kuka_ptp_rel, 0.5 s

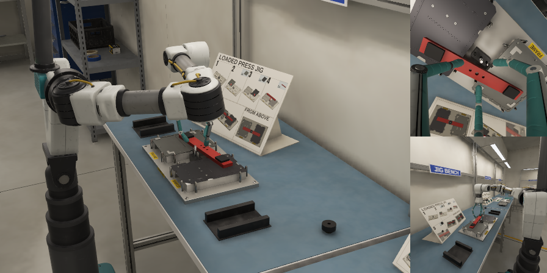R joints 104 47 -88 132 100 -92 -12, 455 -115 948, 0 1 -100, -15 99 1, 69, tips 0 -42 200, 35 20 200, -35 21 200. Torso joints 290. Base. Camera -158 -1678 1693, 34 85 -40, 92 -39 -3

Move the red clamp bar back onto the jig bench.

PTP_REL {A1 -1.51, A2 -0.60, A3 1.53, A4 -0.60, A5 -0.75, A6 -1.03, A7 -36.26}
GRIP(69.8)
